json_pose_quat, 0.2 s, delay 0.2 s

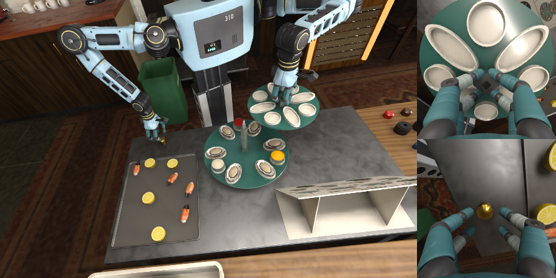R 93 -386 72, 0 0 -100, 82 -57 0, 42, tips 19 -29 131, 19 29 131, -19 29 131, -19 -29 131. L 404 95 305, 0 1 -100, 54 -84 -1, 4, tips 20 9 130, 19 -11 130, -19 -11 130, -19 10 130. Base. Camera 864 -310 824, -63 14 -77, 39 91 -15
{"right": {"position": [0.093, -0.386, 0.072], "rotation": [0.001, -0.887, -0.461, 0.001], "gripper": 0.042, "thumb": [0.019, -0.029, 0.131], "index": [0.019, 0.029, 0.131], "middle": [-0.019, 0.029, 0.131], "ring": [-0.019, -0.029, 0.131]}, "left": {"position": [0.404, 0.095, 0.305], "rotation": [0.005, -0.959, -0.282, 0.000], "gripper": 0.004, "thumb": [0.020, 0.009, 0.130], "index": [0.019, -0.011, 0.130], "middle": [-0.019, -0.011, 0.130], "ring": [-0.019, 0.010, 0.130]}, "base": [0.000, 0.000, 0.000]}

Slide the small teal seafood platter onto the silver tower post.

{"right": {"middle": [-0.019, 0.028, 0.131]}, "left": {"position": [0.390, 0.023, 0.307], "rotation": [0.005, -0.967, -0.254, 0.001], "gripper": 0.000, "thumb": [0.018, -0.012, 0.118], "index": [0.021, 0.024, 0.105], "middle": [-0.017, 0.022, 0.108], "ring": [-0.017, -0.023, 0.107]}}
